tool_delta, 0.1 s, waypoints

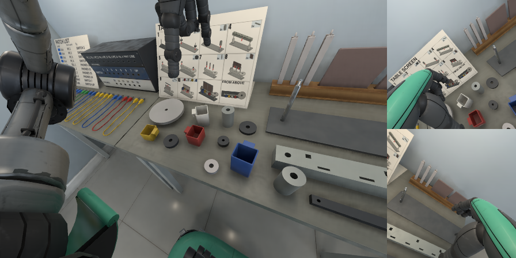R 310 18 85, 0 100 0, 47 0 88, 96, tips 15 -12 123, 21 106 124, 4 106 125, -13 107 122, -28 104 102. L -15 76 236, 0 100 0, -47 0 -88, 72, tips 15 12 123, 15 -105 124, 6 -44 74, -10 -40 67, -22 -39 59. Base. Head 30 30. Camera 352, -14 74 66, 98 18 0

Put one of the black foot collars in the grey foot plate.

L498500501500500500498t500498501i500504501m500500500r500500501l500500500
